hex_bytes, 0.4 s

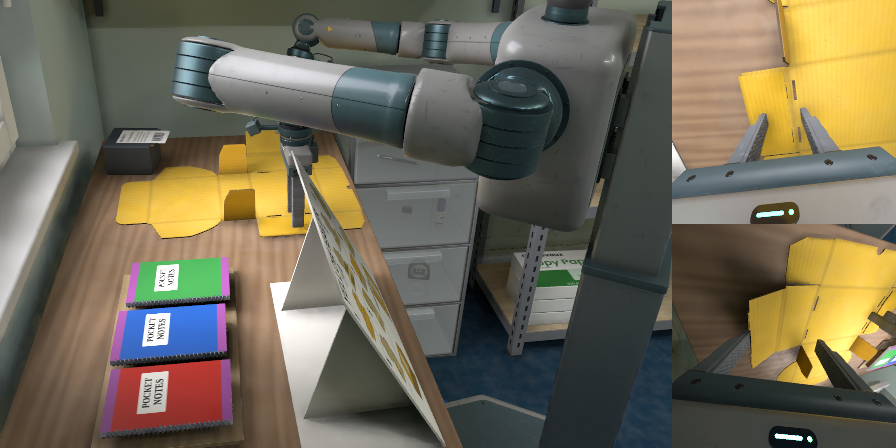R -127 640 1576, -26 87 -43, 18 -39 -90, 113. L -67 695 1244, 0 100 -2, -20 2 98, 58. Base. Camera 1492, 1 50 87, 100 -3 0

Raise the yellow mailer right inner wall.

7B897B798A44A9978CA048008008008008008008FB800800800
